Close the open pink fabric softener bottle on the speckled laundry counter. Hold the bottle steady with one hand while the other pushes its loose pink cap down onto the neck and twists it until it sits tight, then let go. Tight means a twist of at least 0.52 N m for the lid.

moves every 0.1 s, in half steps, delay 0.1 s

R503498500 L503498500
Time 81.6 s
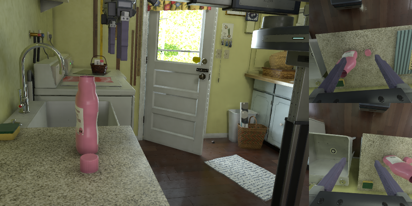C512 R462514516500600500524500403080e487451522 L483514434500600500524500403080e507451440

R503500500 L503500500
R503508500e500510500 L501508501e500510500
R503518500e500520500 L501518501e500520500
R500530500e500532500 L501530501e500532500
R500540500e500542500 L503540500e500542500
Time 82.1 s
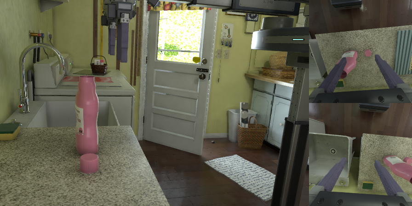C512 R462515516500600500524500403080e487453522 L483515434500600500524500403080e507453440

R501550501e500548500 L503550500e500548500
R503558500e501550501 L501558499e500550500
R503560500e500550500 L500560500e500550500
R503560500e500550500 L501560501e500550500
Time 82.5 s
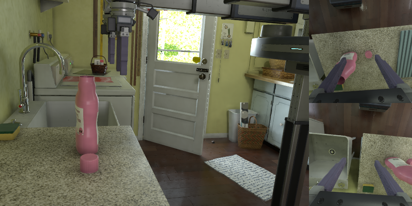C512 R462524516500600500524500403080e487461522 L483524434500600500524500403080e507461440

R503562500e500550500 L503562500e501550501
R501560501e500550500 L503560500e500550500
R501560501e500550500 L503560500e500550500
R501560501e500550500 L501560501e500550500
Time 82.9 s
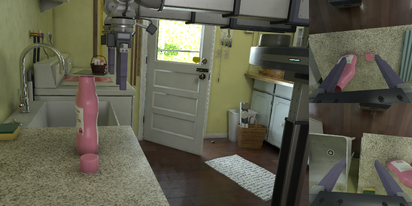C512 R462534516500600500524500403080e487471522 L483534434500600500524500403080e507471440

R503562500e500550500 L501562501e500550500
R503562500e500550500 L501562501e500550500
R501560499e500550500 L503560500e500550500
R501560499e500550500 L503560500e500550500
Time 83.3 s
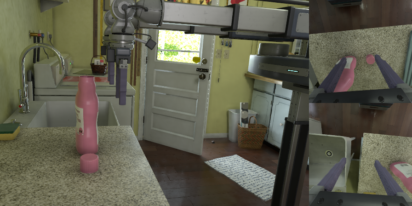C512 R462544516500600500524500403080e487481522 L483544434500600500524500403080e507481440

R500562500e500550500 L503562500e500550500
R501558501e500550500 L501558499e500550500
R501560501e500550500 L500560500e500550500
R503560500e501550501 L500560500e500550500
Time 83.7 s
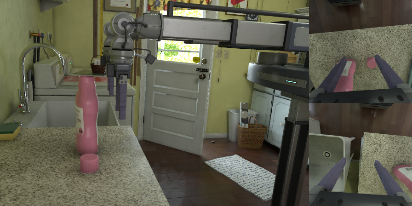C512 R462554516500600500524500403080e486492522 L483554434500600500524500403080e507492440

R503558500e500550500 L501558501e500550500
R503560500e500550500 L503560500e501550501
R503558500e500550500 L503558500e501550501
R501552501e500550500 L503552500e500550500
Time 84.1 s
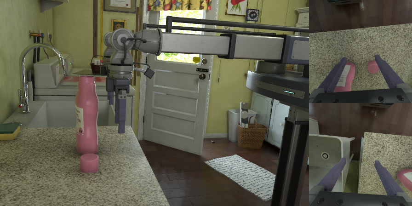C512 R462563516500600500524500403080e487501522 L483563434500600500524500403080e507501440

R501540501e500544500 L501540501e500544500
R500526500e500528500 L501526501e500528500
hold
hold
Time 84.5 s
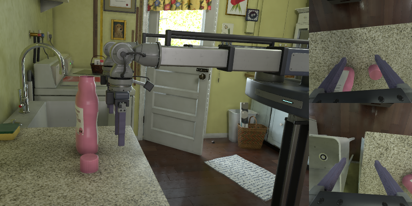C512 R462573516500600500524500403080e486510522 L483573434500600500524500403080e507510440

R503496500
hold
hold
R502498490494506500500 L505498506504494504500
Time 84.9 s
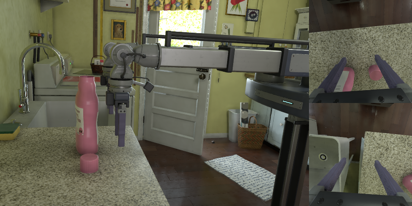C512 R462573516500600500524500403080e486510522 L483573434500600500524500403080e507510440

R501498480489512497500 L508498512508486509500
R500496467482520495500 L512496519515476516500
R499492457476526494500 L511492528520466519500
R499486445469536490500 L511484533527456524500
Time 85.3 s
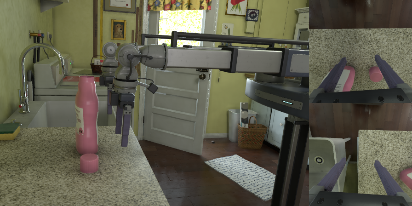C512 R462573512502600492515491402080e485510523 L484573436493600506534508406080e511510439

R498480435464542487500 L509478537534448526500
R495472426459546481500 L506468537541440528500
R496464423457548476500 L501458537548436527500
R493454426456548472500 L494448529552434525500
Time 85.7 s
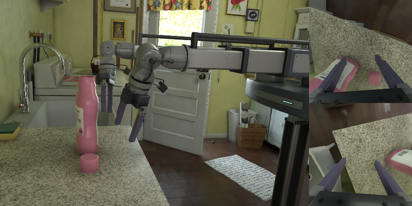C512 R461569499506594467485468406080e483510525 L485569444471593522561536429080e525510437

R491446427455548468500 L490438522557432524500
R488438430455546465500 L485430513561434523500
R487430434455544462500 L481424503563434522500
R485424441455542459500 L478420490566436519500
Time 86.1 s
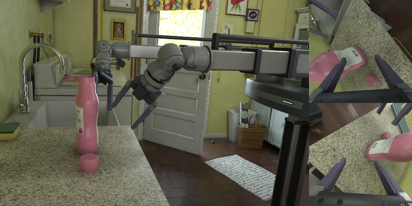C512 R459559485510578439449451429080e478510528 L483557447444575535574565480080e540510434

R483418448456540457500 L477416480570436518500
R481412455457536455500 L475412469574438517500
R479408462456532454500 L474410459576440515500
R479402471456528451500 L475410445578444516500
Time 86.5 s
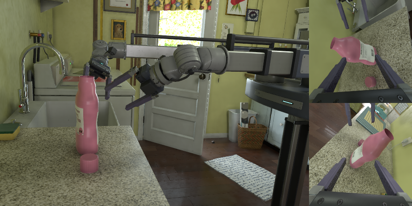C512 R456546476511558419423453456080e474510531 L478544444423553536564568535080e549510431

R477398478456526448500 L475412434578446516500
R477400486457520450500 L477416424578450516500
R476406492461516454500 L482424423574456514500
R480416499467512460500 L484436428566462513500
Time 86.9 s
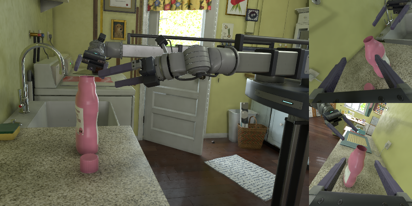C512 R451526471511526404404478483080e470510534 L473526430406525524533536587080e554510426

R483428502471510464500 L487448434556470512500
R488444505477506475500 L491462449541478509500
R491458505484504482500 L495472461531484507500
R496476504491502490500 L497482479
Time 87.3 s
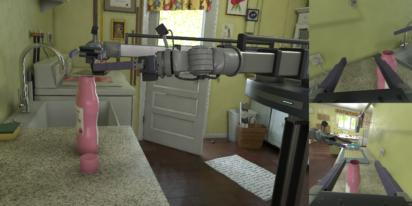C512 R448514471508506401400497491080e467510536 L471518418402512513514505599080e555510422

L500490492507496502500
L501496499
R503496500
hold
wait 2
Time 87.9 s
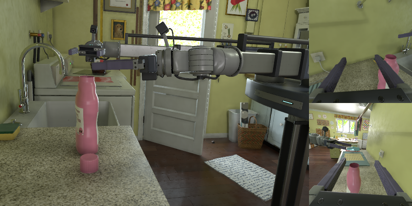C512 R447513471508503400400500492080e467510537 L470517416401510511511500599080e555510421

R503496500 L503496503
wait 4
R503502500 L503502500
R503510500e500514500 L503510500e500514500
R503522500e499528499 L503522500e500528500
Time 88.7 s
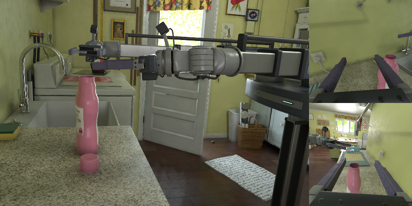C512 R447513471508503400400500492080e467510537 L471517416401510511511500599080e555510421

R500536500e497540500 L500536500e500540500
R500544500e497544500 L500544500e500544500
R501554501e497548500 L501554501e500548500
R503560500e500550500 L503558500e500550500
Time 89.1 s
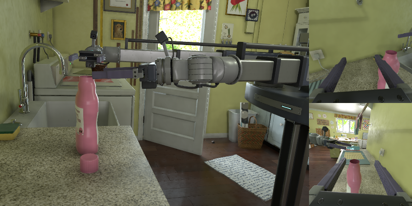C512 R447519471508503400400500492080e467516537 L470523416401510511511500599080e555516421

R501558501e500550500 L503558500e500550500
R501552501e499550499 L503552500e500550500
R501552501e500550500 L501552501e500550500
R503552500e500550500 L501552501e499550501
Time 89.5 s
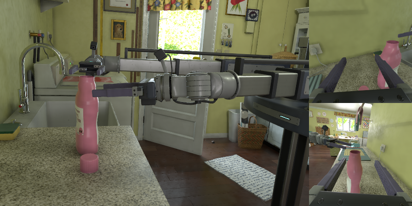C512 R447530471508505400400500492080e467526537 L471534416401511511511500599080e555526421

R503552500e500550500 L501552501e499550501
R503550500e499550499 L501550501e500550500
R501550501e497550500 L503550500e500550500
R501554501e497550500 L501554499e500550500
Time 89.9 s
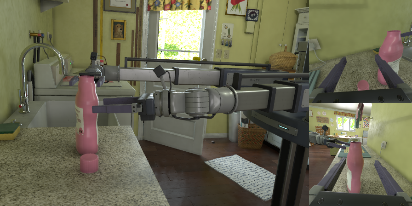C512 R447540471508505400400500492080e467536537 L471544416401511511511500599080e555536421

R500552500e497550500 L501554499e500550500
R500552500e499550499 L500552500e500550500
R500550500e499550499 L501550501e500550500
R503552500e500550500 L501550501e501550501
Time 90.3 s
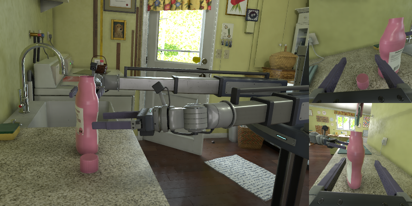C512 R447550471508505400400500492080e467547537 L471554416401512511511500599080e555547421

R503552500e500550500 L501550501e501550501
R503550500e500550500 L503550500e500550500
R501550501e500550500 L503552500e500550500
R501550501e499550501 L503550500e500550500
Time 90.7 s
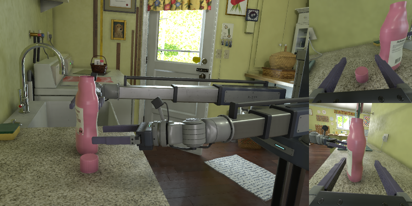C512 R447559471508505400400500492080e467556537 L471563416401511511511500599080e555556421

R501546501e499550501 L500546500e500550500
R501536501e500548500 L500536500e500548500
R501524501e500534500 L501526501500500503500e500534500
R503510500e500518500 Le501518501
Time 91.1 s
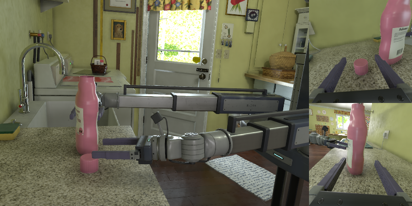C512 R447569471508504400400500492080e467566537 L471573416401510511511500599080e555566421

R503502500
hold
hold
L500500500
L489506499500500497500
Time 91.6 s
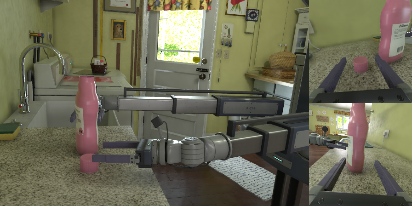C512 R447571471508503400400500492080e467568537 L471575416401510511511500599080e555568421

L477516499499500493488
L465524500498500489500
L459528502498500486500
L460528504499500487500
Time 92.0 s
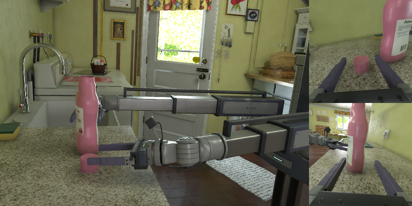C512 R447571471508503400400500492080e467568537 L467577416402514511511500599080e551568421

L469522504499500490500
L483514502499500493500
hold
L501500501
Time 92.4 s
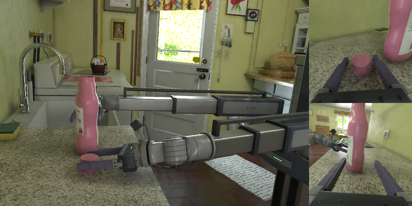C512 R447571471508503400400500492080e467568537 L460582416403522510511500599068e544568421

L501498501500500500460
L501496501500500500460
L503496500500500500460
L503496500
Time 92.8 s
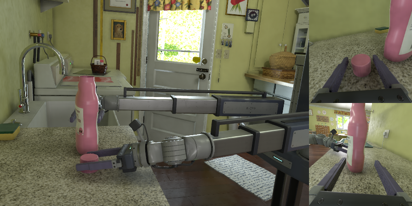C512 R447571471508503400400500492080e467568537 L460582417403522510511500599068e543568421

L503498500500500500460
L500498500500500500460
L500498500500500500460
L500498500500500500490
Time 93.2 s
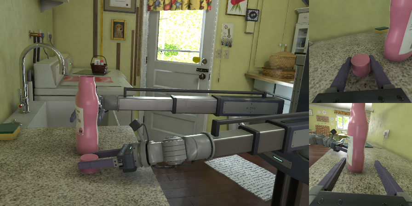C512 R447571471508503400400500492080e467568537 L460582417403522510511500599049e543568421

L501498501500500500490
L501498501500500500490
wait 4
R500494500 L503494500
R500488500 L503488500
R501478501e499482499 L501478499e500482500
R503466500e500470500 L500466500e500470500
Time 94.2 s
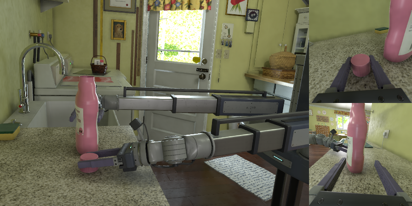C512 R447570471508503400400500492080e467568537 L460581417403522511511500599048e543568421

R503454500e500458500 L500454500e500458500
R501444501e499452499 L501444501e501452501
R501436501e499450501 L503436500e503450503
R501432501e499450501 L503432500e504450502
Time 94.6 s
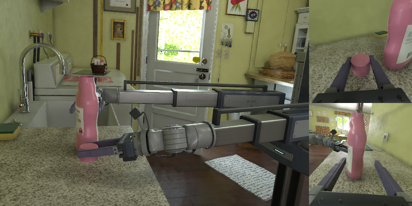C512 R447563471508503400400500492080e467560537 L460574417403522511511500599048e543560421

R503438500e499450499 L503436500e503450500
R503440500e499450499 L501438501e501450501
R500442500e499450499 L501442501500500497500e501450501
R500442500e497450500 L501442501e500450500
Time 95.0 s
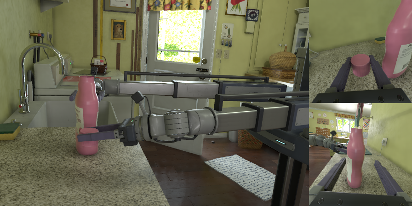C512 R447550471508501400400500492080e467550537 L460562417403520511511500599048e544550421

R501444501e499450499 L501444499e500450500
R503440500e500450500 L501440499e500450500
R503440500e500450500 L503440500e501450501
R503440500e500450500 L501442501e501450501
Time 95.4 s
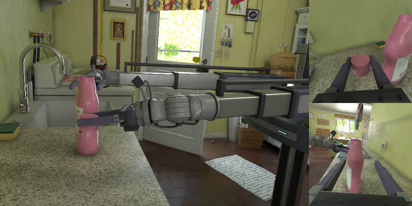C512 R447540471508501400400500492080e467540537 L460552416403520511511500599048e544540421

R501442501e500450500 L501444501e500450503
R501442501e499450501 L501442501e499450501
R501442501e497450500 L501442501e501450501
R503442500e500450500 L503442500e501450501
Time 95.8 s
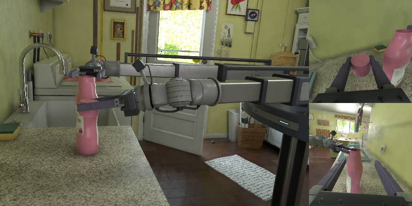C512 R447532471508501400400500492080e467530537 L460543417403520511511500599048e544530421

R503440500e499450499 L503442500e500450500
R501440501e499450499 L503442500e501450501
R501442501e497450500 L500442500e500450500
R501448501e497450500 L500448500e499450501
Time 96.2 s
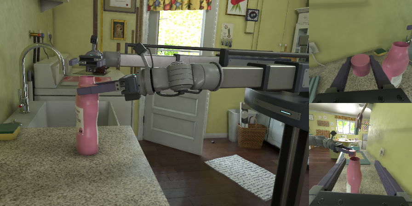C512 R447521471508501400400500492080e467520537 L460533417403520511511500599048e544520421

R503456500e499450499 L501456501e499450501
R501466499e499464499 L503468500e500464503
R501480499e499480499 L503480500e501480501
hold
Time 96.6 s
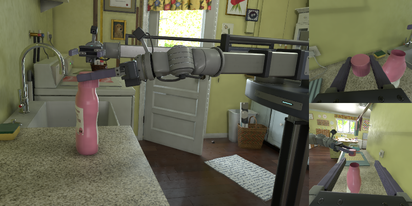C512 R447513471508503400400500492080e467511537 L460525417403522510511500599048e543511421

hold
hold
R506510492506492500500 L499490514501500504500
R510528481513484502500 L497480532500500508500
R515554463525472504500 L491466559501498516500
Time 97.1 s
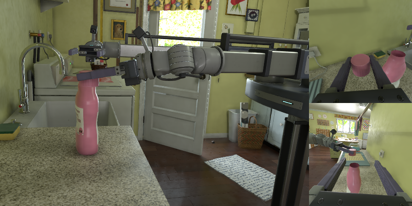C512 R447513471509504401400500491080e467510536 L460524417403521511511500599048e543510421

R520576450535466509500 L486456577502498520500
R523592442542468511500 L485454588502498520500
R523598439546476512500 L482460591502500517500
R523598439547486514500 L481470592501500513500
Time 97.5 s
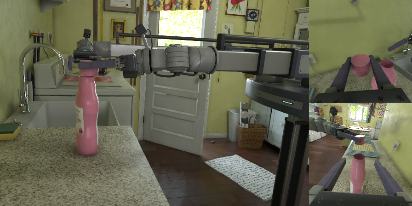C512 R451527462527525407404499472080e458510525 L457517430401511509510500600048e543510433

R523592442546494515500 L477482591501500507500
R519574456536500513500 L478490574
R514550471528502510460 L482494551
R506526486515500505460 L490496525
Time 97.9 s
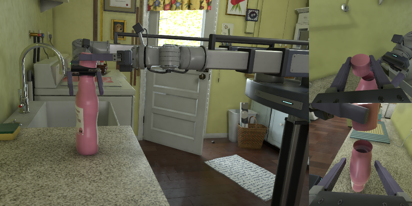C512 R455544451529553420406500466080e461510508 L452514447401505509509500600048e539510447

R503508495505500503460
hold
R503496500499500501460
R503496500499500499460
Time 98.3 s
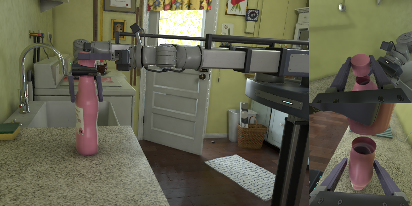C512 R455547449527559424406500466069e462510504 L451514450401505509509500600048e538510450

R503496500499500499490
R503496500500500500490
R503496500500500500490
hold
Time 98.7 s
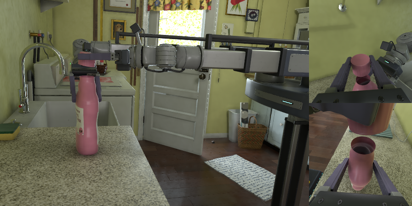C512 R455547449527559424406500466066e462510504 L451514450401505509509500600048e538510450

hold
hold
hold
hold
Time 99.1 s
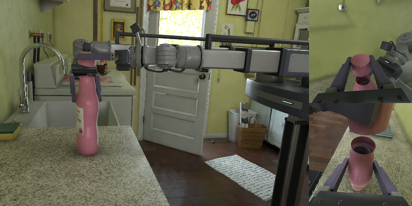C512 R455547449527559424406500466066e462510504 L451514450401505509509500600048e538510450

L503498503
L503502503
L503506503500500497500
L501510501499500496500
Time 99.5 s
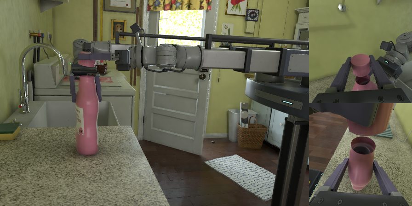C512 R455547449527559424406500466066e462510504 L451514450401506509509500600048e538510450

L501512501499500493500
L501516501499500493500
L501518501499498490500
L500520500499500490500
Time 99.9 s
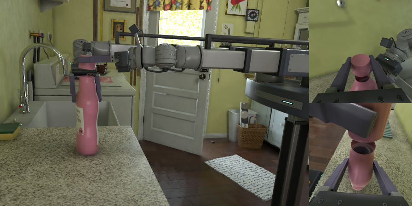C512 R455547449527559424406500466066e462510504 L451517450401510509509500600048e537510450

L500522500499500490500
L500522500499500490500
L501520501499500490500
L501518501499500490500
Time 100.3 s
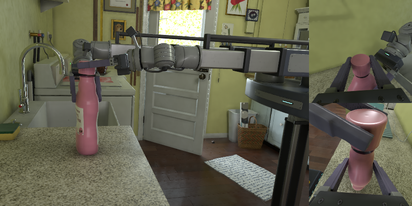C512 R455547449527559424406500466066e462510504 L450521450402516509509500600048e536510450

L501516501499500493500
L500508500499500496500
hold
L501502499
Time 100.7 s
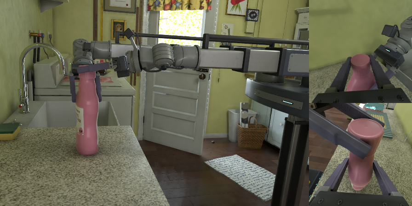C512 R455547449527559424406500466066e462510504 L450524450403522509509500600048e536510450

hold
hold
L501504504500524497500
L502506509500550497500
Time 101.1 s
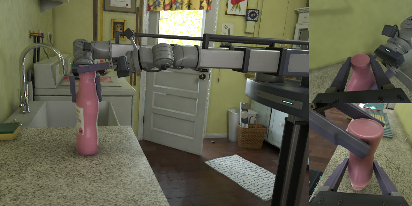C512 R455547449527559424406500466066e462510504 L450524450403522509509500600048e536510450

R503496500 L504506513500580497500
L506506513499596499500
R503496500497498500500 L509506513499608499500
L514506512499614499500
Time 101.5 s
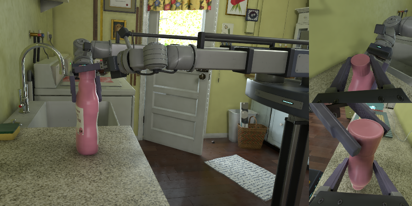C512 R455547449527560424406500467066e462510504 L451524452416522550551500586048e527510430

L514506509499602499500
L512506505497584500514
L510504502497552500511
hold
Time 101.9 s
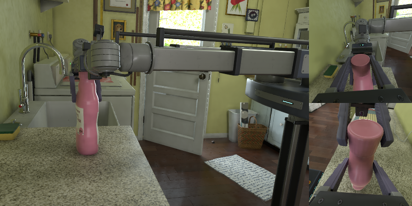C512 R455547449527559424406500466066e462510504 L453524454465522591593500536048e498510407

hold
hold
hold
hold
